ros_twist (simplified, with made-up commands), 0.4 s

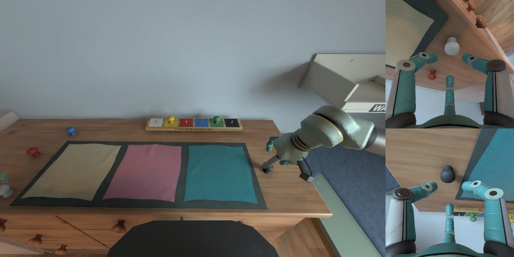R 443 -291 960, 34 4 -94, 37 91 17, 54, tips 0 -35 146, 30 17 147, -30 17 146. L 353 650 960, 27 21 -94, -91 38 -17, 53, tips 0 35 147, 30 -17 147, -30 -17 146. Base. Head 0 41. Camera 107 1 1401, 75 0 -66, 0 -100 0

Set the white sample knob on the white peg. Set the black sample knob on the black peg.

right_twist: {linear: {x: -0.001, y: -0.001, z: -0.001}, angular: {x: 0.00, y: 0.00, z: 0.00}}
right_gripper: {position: 0.054}
right_thumb: {thumb_x: 0.000, thumb_y: 0.000, thumb_z: 0.000}
right_index: {index_x: 0.000, index_y: 0.000, index_z: 0.000}
right_middle: {middle_x: 0.000, middle_y: 0.000, middle_z: 0.000}
left_twist: {linear: {x: 0.000, y: 0.001, z: 0.000}, angular: {x: 0.00, y: 0.00, z: 0.01}}
left_gripper: {position: 0.054}
left_thumb: {thumb_x: 0.000, thumb_y: 0.000, thumb_z: 0.000}
left_index: {index_x: 0.000, index_y: 0.000, index_z: 0.000}
left_middle: {middle_x: 0.000, middle_y: 0.000, middle_z: 0.000}
cmd_vel: {linear: {x: 0.000, y: 0.000}, angular: {z: 0.000}}
head: {pan: 0.00, tilt: 0.00}
